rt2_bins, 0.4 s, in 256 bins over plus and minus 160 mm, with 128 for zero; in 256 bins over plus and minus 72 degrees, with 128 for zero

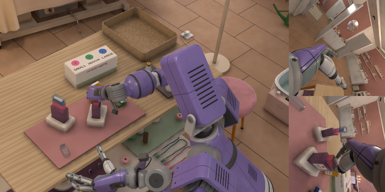R 565 -374 156, 8 -62 -78, 100 9 3, 13, tips 15 28 124, 16 66 126, 6 45 63, -10 43 56. L 418 310 587, 82 -57 -7, -53 -80 26, 96, tips 15 12 123, 21 -106 124, 4 -106 125, -13 -107 122. Base. Camera 163 1115 1697, 9 -71 -70, -98 -18 6

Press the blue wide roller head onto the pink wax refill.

0 111 81 145 158 131 126 177 128 120 128 127 136 128 128 128 134 128 126 135 128 128 128 128 128 128 0 128 128 128 128 128 128 128 128 128 128 128 128 128 128 128
